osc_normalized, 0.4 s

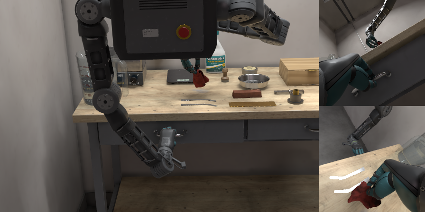R 453 -103 1036, 16 -27 -95, -50 81 -31, 0, tips 15 35 125, 22 52 126, 3 50 126, -13 47 122. L 276 -4 796, 93 -12 -34, -34 2 -94, 0, tips 15 -41 124, 21 -57 127, 4 -52 126, -14 -54 124. Base. Camera -1494 -73 1622, 93 6 -36, 5 -100 -4

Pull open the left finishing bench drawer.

[-0.185, 0.013, 0.001, -0.101, -0.028, -0.229, 1.00, 0.000, 0.000, 0.000, 0.000, 0.000, 0.000, 0.000, 0.000, 0.000, 0.000, 0.000, 0.000, -0.421, -0.001, 0.001, 0.024, 0.153, -0.002, 0.99, 0.000, 0.000, 0.000, 0.000, 0.000, 0.000, -0.003, -0.003, 0.007, 0.000, 0.000, 0.000, -0.004, 0.000, 0.000]
